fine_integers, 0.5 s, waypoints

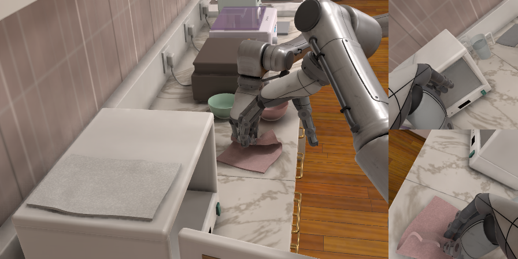R 613 -100 48, -9 -25 -96, 32 91 -27, 3, tips 17 40 134, 25 59 135, 6 60 135, -11 54 132. L 515 254 272, 0 0 -100, -100 0 0, 104, tips 9 10 133, 25 -112 135, 6 -113 135, -11 -113 131. Camera 468 1031 740, 23 -84 -50, -97 -22 -7
61334,-9988,4849,-5161,-30206,4168,301,1680,3995,13410,2481,5870,13538,603,5963,13507,-1119,5373,13156,51527,25356,27229,22212,-22196,-32,10370,877,992,13309,2491,-11246,13485,649,-11257,13531,-1139,-11319,13131

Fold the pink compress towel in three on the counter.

62126,-7732,4423,-5016,-29139,7782,157,1693,4084,13333,2484,5693,13502,605,5947,13502,-1120,5370,13158,51513,25431,27223,22216,-22199,-11,10370,877,992,13309,2491,-11246,13485,649,-11257,13531,-1139,-11319,13131
